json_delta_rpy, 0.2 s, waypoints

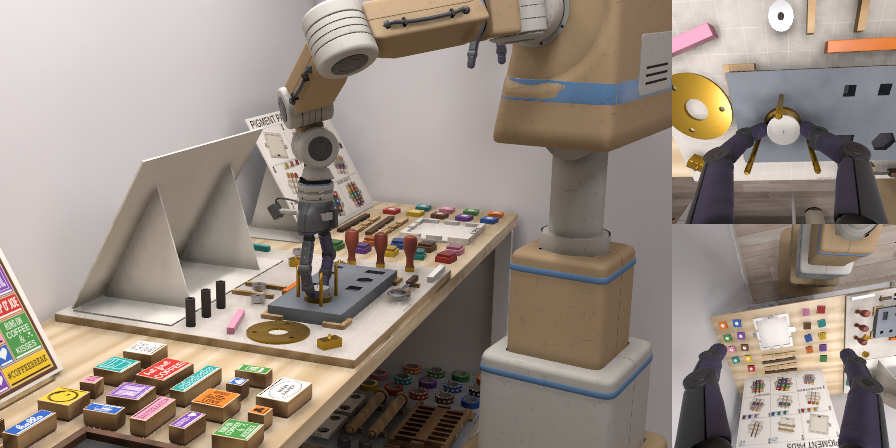R 286 -194 401, 0 0 -100, 0 100 0, 126, tips 0 -74 146, 0 74 147. L 292 418 59, -3 1 -100, 20 -98 -1, 33, tips 0 25 146, 0 -25 147. Base. Camera -598 1701 540, 54 -81 -23, -83 -56 1

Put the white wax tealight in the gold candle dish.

{"right": {"position": {"x": 0.0, "y": -0.4, "z": -0.1}, "rotation": {"roll": 0.1, "pitch": 0.0, "yaw": 0.0}}, "left": {"position": {"x": -0.1, "y": 0.1, "z": -0.5}, "rotation": {"roll": -0.1, "pitch": 0.1, "yaw": -1.0}, "grip": 0.15, "thumb": {"thumb_x": 0.0, "thumb_y": 1.0, "thumb_z": 0.0}, "index": {"index_x": 0.0, "index_y": -1.0, "index_z": 0.0}}, "base": {"forward": 0.0, "left": -0.2, "turn_left": 0.0}}
